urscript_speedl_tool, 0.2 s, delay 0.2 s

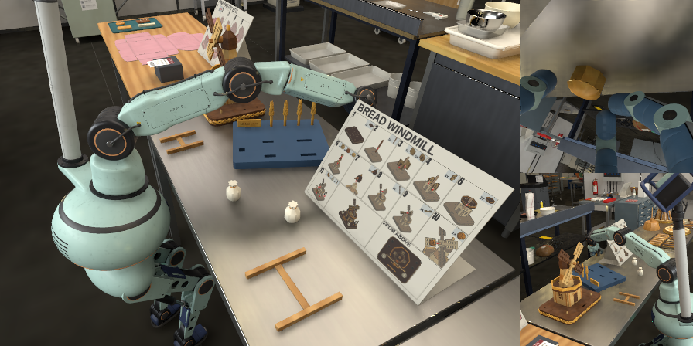R 414 658 840, 51 76 -40, 62 0 79, 33, tips 0 -54 147, 9 5 146, -8 5 147. Base. Camera 690, 0 61 79, 100 0 0

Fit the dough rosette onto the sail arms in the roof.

speedl(in_tool([0.000, 0.000, 0.000, 0.00, 0.00, 0.00]), a=5)
rq_move(195)
set_thumb([0.000, 0.000, 0.000])
set_index([0.000, 0.000, 0.000])
set_middle([0.000, 0.000, 0.000])
set_base([0.000, 0.000, 0.00])
